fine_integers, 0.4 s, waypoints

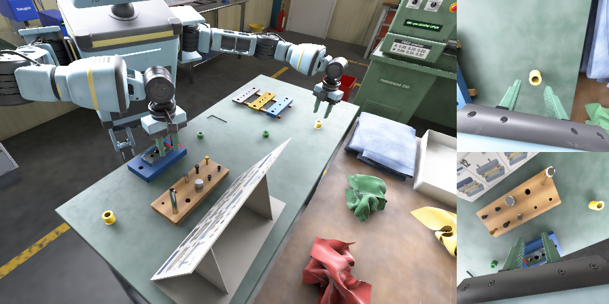R 478 -57 174, -1 0 -100, 8 -100 0, 34. L 507 659 78, 0 0 -100, 100 8 0, 46. Base. Camera 1017 -244 660, -59 45 -67, 57 82 4
47820,-5714,17433,-31373,-1213,114,3445,50664,65946,7822,21346,23049,7,4553,0,0,0

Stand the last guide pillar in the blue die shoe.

58622,-10504,17013,-31418,-1219,-2,3445,50663,65962,7813,21343,23049,1,4553,5,3,0
